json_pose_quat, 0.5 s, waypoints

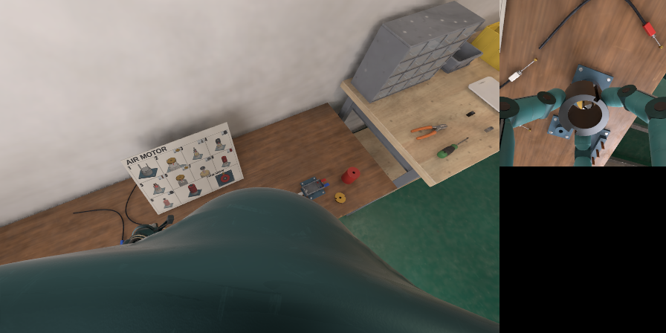R 124 327 163, 0 -1 -100, -92 -40 0, 43, tips 0 -29 152, 27 15 152, -26 15 152. Base. Camera 92 9 948, 44 6 -90, 14 -99 0
{"arm": {"position": [0.124, 0.327, 0.163], "rotation": [0.002, 0.837, -0.546, 0.003], "gripper": 0.043, "thumb": [0.000, -0.029, 0.152], "index": [0.027, 0.015, 0.152], "middle": [-0.026, 0.015, 0.152]}, "base": [0.000, 0.000, 0.000]}

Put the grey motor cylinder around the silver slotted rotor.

{"arm": {"position": [0.074, 0.348, 0.160], "rotation": [0.001, 0.882, -0.471, -0.003], "gripper": 0.028, "thumb": [0.000, -0.008, 0.144], "index": [0.003, -0.002, 0.139], "middle": [-0.001, -0.001, 0.139]}}
